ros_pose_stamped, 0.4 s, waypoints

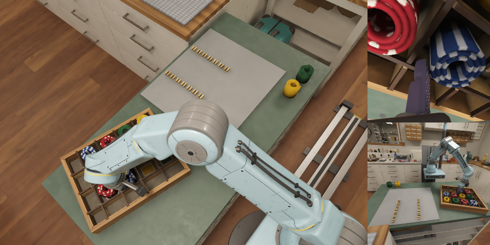R 584 231 68, 0 0 -100, 48 -88 0, 61. Base. Camera 259 210 910, 34 -29 -89, -75 -66 -7
pose: {position: {x: 0.5844, y: 0.2308, z: 0.0682}, orientation: {x: 0.969, y: 0.246, z: 0.001, w: 0.002}}
gripper: {position: 0.0609}
base: {forward: 0.0000, left: 0.0000, turn_left: 0.000}

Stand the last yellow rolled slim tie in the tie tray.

pose: {position: {x: 0.5797, y: 0.2242, z: 0.0967}, orientation: {x: 0.969, y: 0.246, z: 0.000, w: 0.003}}
base: {forward: 0.0000, left: -0.0007, turn_left: 0.000}
